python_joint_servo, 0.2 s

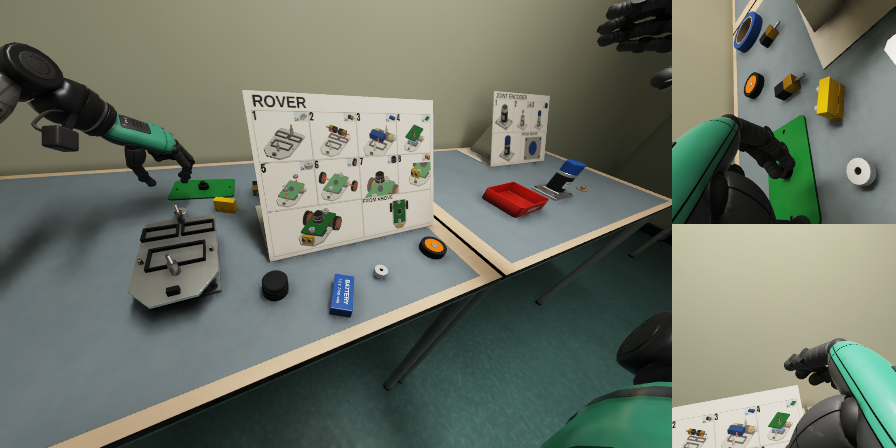R joints 37 62 62 111 93 -92 43, 394 -452 1184, 58 64 -51, 81 -39 44, 96, tips 15 -12 123, 21 106 124, 4 106 125, -13 107 122, -28 104 102. L joints 95 16 -41 48 71 -79 -61, 754 115 875, 27 7 -96, -26 97 -1, 42, tips 15 -18 125, 23 -75 126, 6 -75 125, -10 -40 66, -21 -39 59. Torso joints 110. Base. Head -23 22. Camera 226 -36 1146, 69 -35 -63, -36 -92 12
right.servo_j([0.653, 1.088, 1.079, 1.932, 1.622, -1.612, 0.746])
right.gripper.move(0.096)
right.move_thumb(0.015, -0.012, 0.123)
right.move_index(0.021, 0.106, 0.124)
right.move_middle(0.004, 0.106, 0.125)
right.move_ring(-0.013, 0.107, 0.122)
right.move_little(-0.028, 0.104, 0.102)
left.servo_j([1.659, 0.273, -0.707, 0.834, 1.231, -1.370, -1.061])
left.gripper.move(0.042)
left.move_thumb(0.015, -0.018, 0.125)
left.move_index(0.023, -0.075, 0.126)
left.move_middle(0.006, -0.075, 0.125)
left.move_ring(-0.010, -0.040, 0.066)
left.move_little(-0.021, -0.039, 0.059)
torso.move(0.110)
base.move(0.000, 0.000, 0.000)
head.move(-0.393, 0.388)

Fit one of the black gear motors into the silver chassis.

right.servo_j([0.652, 1.088, 1.077, 1.933, 1.621, -1.610, 0.746])
left.servo_j([1.661, 0.270, -0.708, 0.827, 1.231, -1.369, -1.064])
left.move_thumb(0.015, -0.018, 0.124)
base.move(0.005, 0.019, -0.100)
